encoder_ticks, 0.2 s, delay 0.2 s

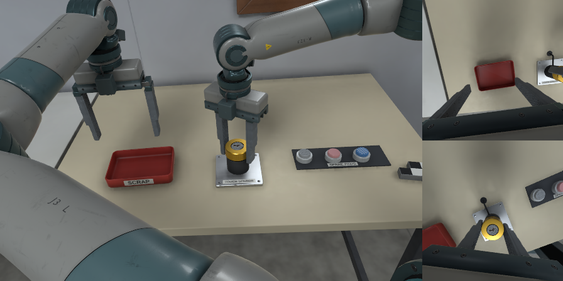R joints 101 -1 -103 79 -76 80 -51, 601 119 56, 0 0 -100, -78 -62 0, 58. L joints 96 44 -85 79 92 -100 17, 695 352 127, 0 0 -100, -31 -95 0, 128. Torso joints 577. Camera 48 327 563, 76 -20 -62, -32 -94 -8
3201,2039,880,2945,1179,2955,1463,58,3142,2548,1081,2943,3098,912,2243,128,577

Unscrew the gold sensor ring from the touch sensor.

3173,2042,921,2943,1142,2991,797,48,3142,2548,1081,2942,3098,912,2243,128,577
